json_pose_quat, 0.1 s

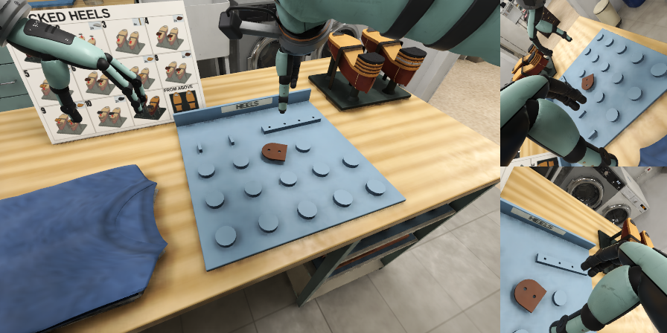R 609 -62 201, -1 0 -100, 97 -23 -1, 71, tips 13 -3 104, 18 81 105, 4 81 105. L 530 207 219, 0 0 -100, -32 95 0, 70, tips 13 2 105, 18 -81 105, 3 -81 105. Base. Head 0 29. Camera 256 1 399, 67 0 -74, 0 -100 0
{"right": {"position": [0.609, -0.062, 0.201], "rotation": [0.000, -0.783, -0.622, 0.004], "gripper": 0.071, "thumb": [0.013, -0.003, 0.104], "index": [0.018, 0.081, 0.105], "middle": [0.004, 0.081, 0.105]}, "left": {"position": [0.530, 0.207, 0.219], "rotation": [0.002, -0.161, 0.987, 0.001], "gripper": 0.070, "thumb": [0.013, 0.002, 0.105], "index": [0.018, -0.081, 0.105], "middle": [0.003, -0.081, 0.105]}, "base": [0.000, 0.000, 0.000], "head": [-0.001, 0.499]}

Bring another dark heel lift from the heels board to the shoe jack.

{"right": {"position": [0.638, -0.061, 0.175], "rotation": [-0.003, -0.781, -0.625, 0.000]}, "left": {"rotation": [0.002, -0.161, 0.987, 0.000], "middle": [0.004, -0.081, 0.105]}}
